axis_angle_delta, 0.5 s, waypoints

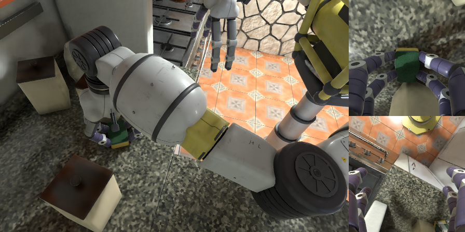R 571 -1 1068, 0 0 -100, -33 94 0, 202, tips 29 -117 235, 29 116 235, -29 116 235, -29 -116 235. L 885 354 929, 3 -5 -100, 93 37 1, 52, tips 29 39 235, 29 -39 235, -29 -38 235, -29 39 235. Camera 700 756 1538, -1 -63 -78, -100 -6 6

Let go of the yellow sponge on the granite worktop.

right position: 0.0 0.0 0.0; rotation: -1.00 -0.09 0.03 0.1
left position: -1.4 -1.0 -0.3; rotation: -0.02 0.02 1.00 15.3; gripper: 3.6; thumb: 0.0 -0.3 -0.1; index: 0.0 0.3 -0.1; middle: 0.0 0.3 -0.1; ring: 0.0 -0.3 -0.1
